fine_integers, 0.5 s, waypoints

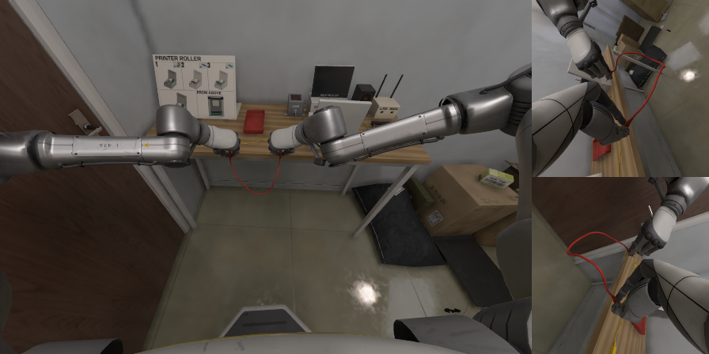R 632 -83 957, 53 -8 -85, 14 99 0, 0, tips 17 39 134, 18 61 136, 7 48 68, -11 46 60. L 635 98 957, 50 5 -87, -10 100 0, 0, tips 17 -39 134, 18 -60 136, 7 -49 68, -11 -47 60. Base. Head -3 48. Camera 135 -4 1388, 66 -3 -75, -5 -100 0
63196,-8280,95737,1844,25750,-541,0,1670,3922,13387,1757,6052,13560,687,4842,6776,-1096,4638,6021,63535,9827,95712,-1275,26151,304,0,1668,-3920,13412,1763,-6010,13582,710,-4931,6790,-1081,-4716,6035,0,0,0,-521,8377

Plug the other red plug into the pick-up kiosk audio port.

63157,-8341,100215,1842,25750,-545,0,2064,5496,12814,2030,4504,12968,683,4788,6805,-1093,4584,6045,63500,9795,100185,-1277,26153,296,37,1664,-4813,13138,1854,-5188,13321,703,-4882,6731,-1079,-4713,6043,-23,-4,-1,-530,8378
